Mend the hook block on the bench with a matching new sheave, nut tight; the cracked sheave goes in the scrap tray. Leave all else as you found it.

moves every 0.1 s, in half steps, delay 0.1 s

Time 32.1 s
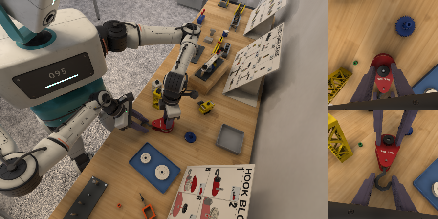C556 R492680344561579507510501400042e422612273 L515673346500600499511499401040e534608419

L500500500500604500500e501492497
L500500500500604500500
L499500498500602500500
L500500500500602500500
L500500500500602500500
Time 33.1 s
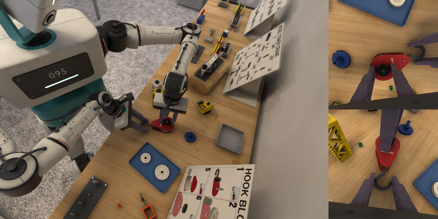C556 R492680344561579507509501400042e422612273 L516673347499600500404499527040e534608419

L500500500500602500500
L500500500500602500500
L502500499500602500500
L500500500500602500500
L500500500500602500500
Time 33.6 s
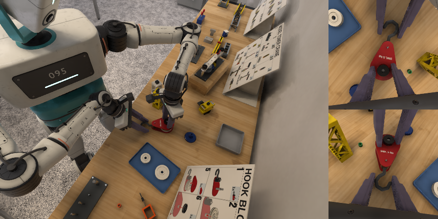C556 R492680344561579507509501400042e422612273 L516673347500600501468499595040e534607419

L500500500499602498500
L500500500499602498500e500494500
L500500500500604500500
L500500500500604500500
L500500500500602500500
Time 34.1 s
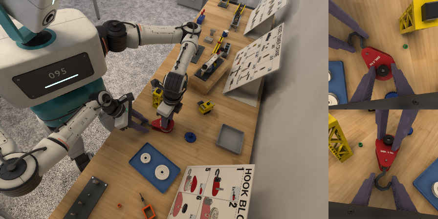C556 R492680344561579507509501400042e422612273 L516673346501600500561500579040e535607419

L500500500500600500500
L500500500500588500500
L501500502500570500500
L501502502500540500500
hold
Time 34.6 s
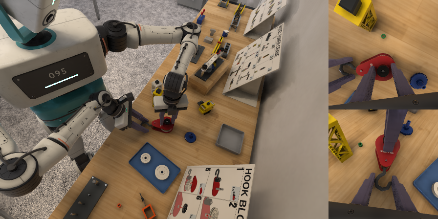C556 R492680344561579507509501400042e422612273 L516673346501600500599499512040e534607419

L500500500
L500500500500500500500
hold
L500500500500500500494
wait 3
L500500500500500500494
hold
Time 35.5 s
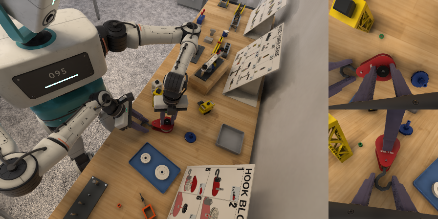C556 R492680344561579507509501400042e422612273 L516673346501600500600499510034e534607419

L500500500500500500494
hold
hold
hold
L502500499500472500494
L502500499500444500500e501494497
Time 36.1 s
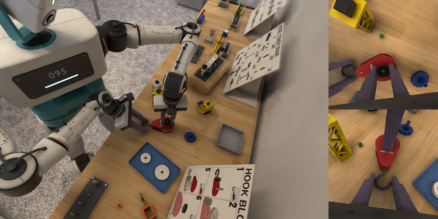C556 R492680344561579507510501400042e422612273 L516673346500600500600500510029e534607419

L502500499500424500500
L502500499500410500500
L502500499500404500500
L502500499500402500500
L502500499500402500500
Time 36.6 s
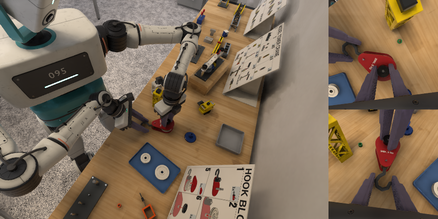C556 R493680344561579507509501400042e422612273 L516673346500600500568500573029e534607419

L503500501500404500500
L503500501500404500500e500494500
L503500501500404500500
L501500502500402500500
L501498502500402500500
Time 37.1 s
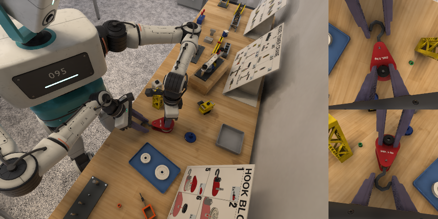C556 R493680344561579507509501400042e422612273 L516673346500600500484500599029e535607419

L501498502500404500500
L500498500502404499500
L500498500502404499500
L500498500500404500500
L500498500500404500500e500496500
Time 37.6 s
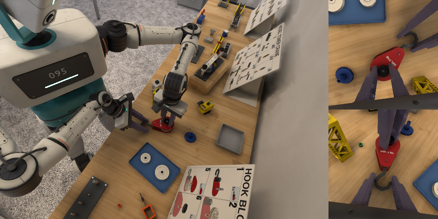C556 R493680345561579507510501400042e422612273 L516673347500600501412500547029e534608419

L500498500500404500500
L500498500500404500500
L500498500500404500500
L500498500500404500500
L500498500500404500500
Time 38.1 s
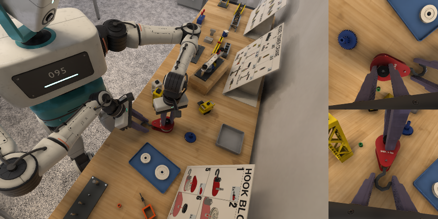C556 R492680345561579507510501400042e422612273 L516673347500600500409500459029e534608419

L498498501500404500500e501494497
L498500501500404500500
L498500501500404500500
L500500500500404500500
L500498500500404500500
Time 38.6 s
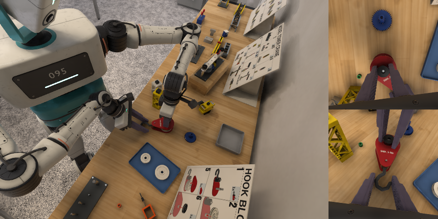C556 R492680344561579507510501400042e422612273 L516673346500600500477500403029e534608419

L500498500500404500500
L500498500500404500500
L500498500500406500500
L500498500500418500500e501494497
L500498500500434500500
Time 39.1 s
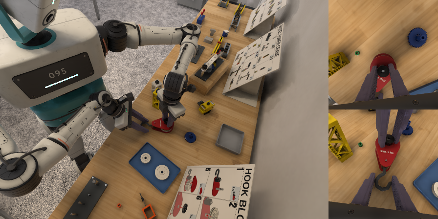C556 R492680344561579507510501400042e422612273 L516673346500600500562500422029e534609419

L500498500500462500500
hold
hold
L500498500500500500500
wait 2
L500496500
L500494500
hold
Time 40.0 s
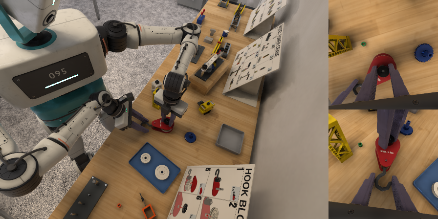C556 R493680344561579507509501400042e422612273 L516673346500600500583500445029e534608419

L500494500
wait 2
L500498500
L500500500500500500514
L498500501500500500511
hold
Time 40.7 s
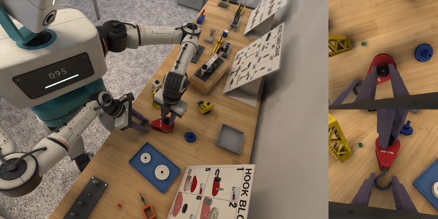C556 R493680344561579507509501400042e422613273 L516673346501600499583499445029e534608419

hold
L500500500
hold
hold
hold
L500500500500528500500
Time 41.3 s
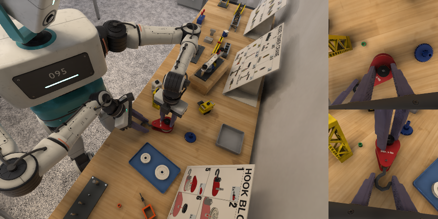C556 R493680344561579507509501400042e422613273 L516672346500600500583499445040e534608419

L500500500500560500500
L500500500500582500500
L500500500501596502500
L500500500501602502500
L500500500500602500500
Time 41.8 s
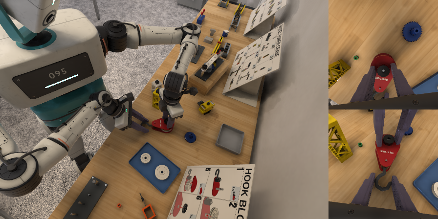C556 R493680344561579507509501400042e422613273 L516672346500600500530500405040e534608419

L500500500500602500500e501494497
L500500500500602500500
L500500500500602500500
L500500500500602500500
L500500500500604500500
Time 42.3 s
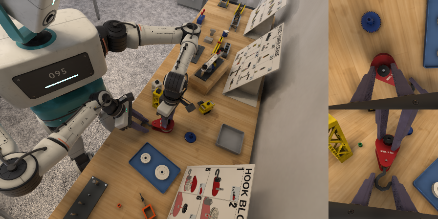C556 R493680344561579507509501400042e422613273 L516673347499600500438500421040e534608419

L500500500500604500500
L500500500500602500500
L500500500500602500500e500496500
L500500500500602500500
L500500500500602500500
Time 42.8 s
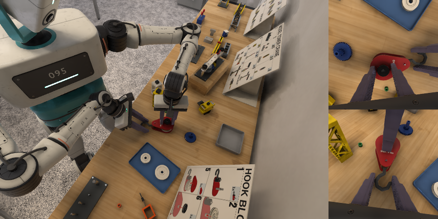C556 R493680344561579507509501400042e422612273 L516672347499600501400499508040e534608419

L498500501500602500500
L498500501499602498500
L500500500499602498500e501494504
L500500500500604500500
L500500500500604500500
